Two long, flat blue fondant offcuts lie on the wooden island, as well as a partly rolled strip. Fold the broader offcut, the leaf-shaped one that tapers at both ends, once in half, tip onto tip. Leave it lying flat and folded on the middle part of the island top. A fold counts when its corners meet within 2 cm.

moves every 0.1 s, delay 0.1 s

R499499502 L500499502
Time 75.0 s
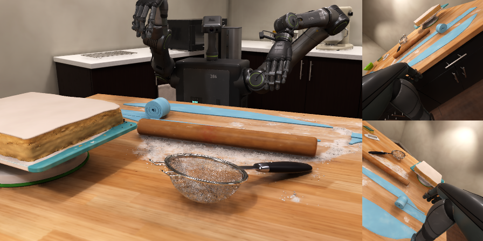C517 R476517577500600500457500410114t518487647i525624648m505625649r485625645l467623622e471525656 L586568598500600500543500590114t518513647i525376648m505376649r485375645l467377622e668512671

Lm500502500
Li498500500m500523498r500512501l500503502
Li495500500m500552482r500549492l502526508
Li494500499m502564454r502570465l507563495
L499499501m503545450r503558437l509571461
Li498499500m502519465r503527449l506545446
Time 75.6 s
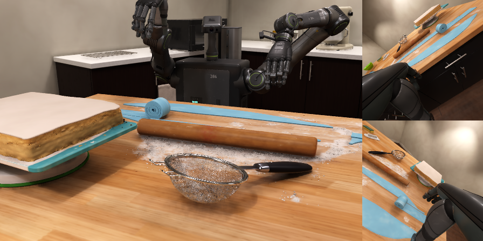C517 R476517577500600500457500410114t518487647i525624648m505625649r485625645l467623622e471525656 L586568598500600500543500590087t518513647i520377648m506439616r486439622l471427626e668512671

Ll501512458
Li499500500m500501492l500500484
Lm500500494r500500497
R500497502 L500496501l501500498
R500490502e501490500 L500489501r500500497l501500498e500491499
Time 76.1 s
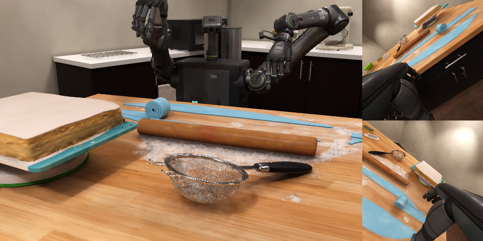C517 R476517577500600500457500410114t518487647i525624648m505625649r485625645l467623622e471525656 L586568598500600500543500590083t518513647i518376648m507448589r488453582l475455574e668512671

R499480503e501481500 L500479502r500500498e500482499
R499471503e502471501 L500471502l500499499e499473499
R499467503e503466503 L500467502r500499499l500499499e498469500
R499469502e503467502 L500468501r500499499l500499499e498469500
R500474502e500476497 L500474501e501473496
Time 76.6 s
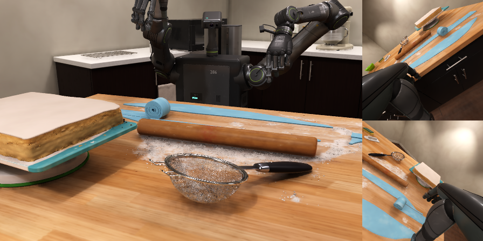C517 R476508577500600500457500410114t518487647i525624648m505625649r485625645l467623622e472514657 L586559598500600500543500590083t518513647i518376648m507448588r488453579l475454572e668502672

R500484501 L500484502
hold
hold
hold
hold
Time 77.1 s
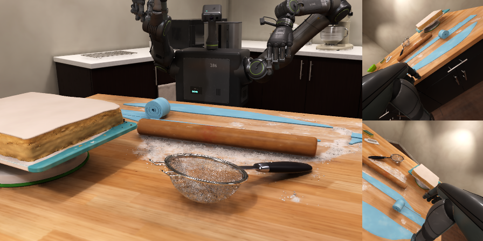C517 R476503577500600500457500410114t518487647i525624648m505625649r485625645l467623622e471511656 L586554598500600500543500590083t518513647i518376648m507448588r488452579l475454571e669498671

hold
R499499503 L499498500
L497498498500502501500
L495497494500504503500
L493496490499506505500
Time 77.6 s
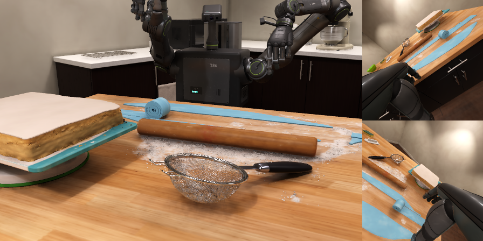C517 R476503577500600500457500410114t518487647i525624648m505625649r485625645l467623622e471511656 L586554597499600500544500590083t518513647i518376648m507448588r488452579l475454571e668498671

L491494484499508507500
L490493478498510509500
L490490472496511510500
L491489466494511512500
L494487460492510513500
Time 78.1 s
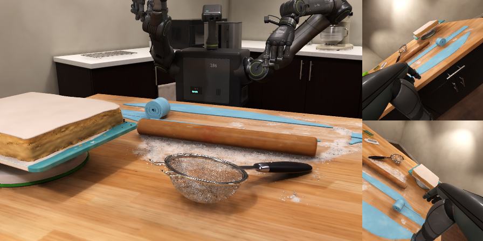C517 R476503577500600500457500410114t518487647i525624648m505625649r485625645l467623622e471511656 L582551589489599499555507583083t518513647i518376648m507448588r488452579l475454571e668500666

L497485454489508514500
L502484449487506514500
L507483446485504513500
L513484445484502511500
L519485445483499510500
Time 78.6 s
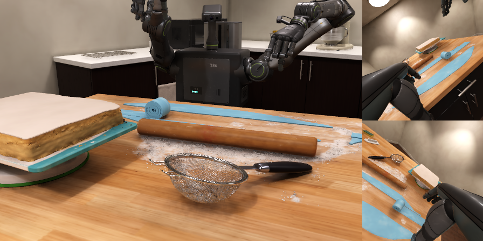C517 R476503577500600500457500410114t518487647i525624648m505625649r485625645l467623622e471511656 L581546569470595487560529574083t518513647i518376648m507448588r488452579l475454571e669504658

L523487447483497508500
L525489452484495507500
L525490458485495505500
L523492466487495503500
L520494474490495502500
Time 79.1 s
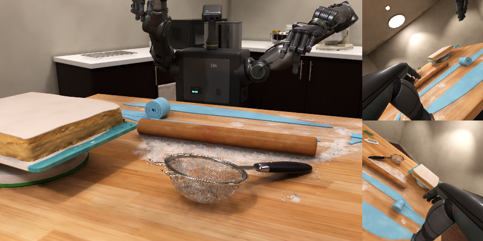C517 R476503577500600500457500410114t518487647i525624648m505625649r485625645l467623622e471511656 L589541547462586466553550568083t518513647i518376648m507448588r488452579l475454571e670509653

L514496484493496501500
L508497493
hold
hold
L500499503
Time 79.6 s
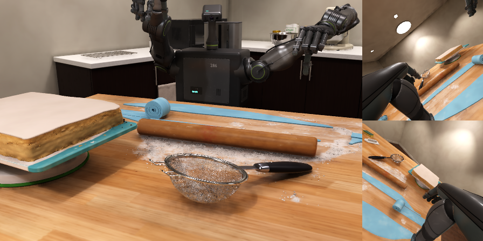C517 R476503577500600500457500410114t518487647i525624648m505625649r485625645l467623622e471511656 L594540540462583458550556566083t518513647i518376648m507448588r488452579l475454571e671511652

hold
hold
hold
L501499505
L501501507500502499500
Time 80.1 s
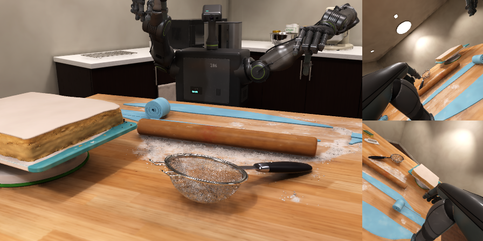C517 R476502577500600500457500410114t518487647i525624648m505625649r485625645l467623622e471511656 L594540540462583458550556566083t518513647i518376648m507448588r488452579l475454571e671510652

L501503510499504498500
L501506513499507497500
L501508515498509496500
L500510517497510494500
L499512518496512493500
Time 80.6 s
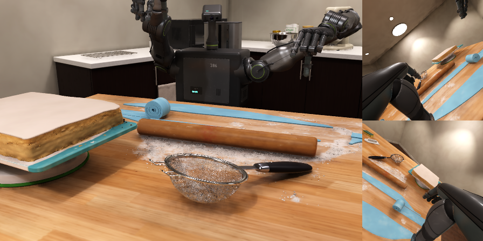C517 R476502577500600500457500410114t518487647i525624648m505625649r485625645l467623622e471511656 L594542544462584460558555560083t518513647i518376648m507448588r488452579l475454571e675518651

L498514519496513493500e519543488
L496515518495513492500e517547484
L495516516495513492500e514550482
L493515514494512492500e510547480
L492514512494511492500e506545479
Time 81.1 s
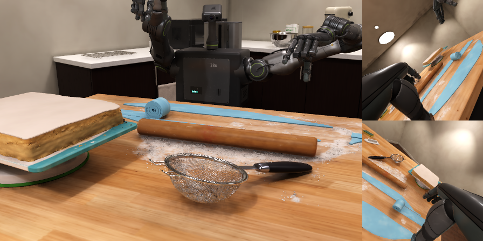C517 R476502577500600500457500410114t518487647i525624648m505625649r485625645l467623622e471511656 L592548549465585460573551545083t518513647i518376648m507448588r488452579l475454571e682534646

L491512510494510492500e503543479
L492510508495509493500
L493508506495507494500
L494506504496505496500
L496503503497503497500
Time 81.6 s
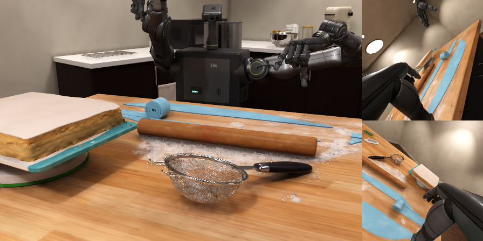C517 R476503577500600500457500410114t518487647i525624648m505625649r485625645l467623622e471511656 L589553551468585458582547532083t518513647i518376648m507448588r488452579l475454571e682546639

hold
hold
hold
L500499503
hold
hold
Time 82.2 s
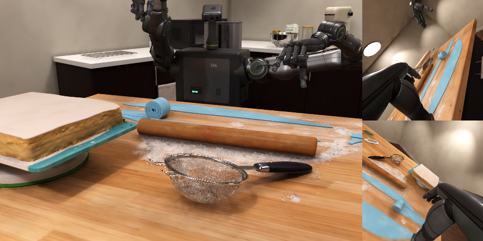C517 R476502577500600500457500410114t518487647i525624648m505625649r485625645l467623622e471511656 L589553551469585457583546530083t518513647i518376648m507448588r488452579l475454571e682548638

R494499501498500500500 L491500504500502499500t500497501i500508502
R489498499497500500500 L480500507499504498500t500494501i500512502
R482497497495500499500 L464501510498506497500t500491501i500514501
R477496496494501499500 L452501512497507495500t500490500i500511500
R472495496492501499500 L442502514496509494500t500490500i500510500
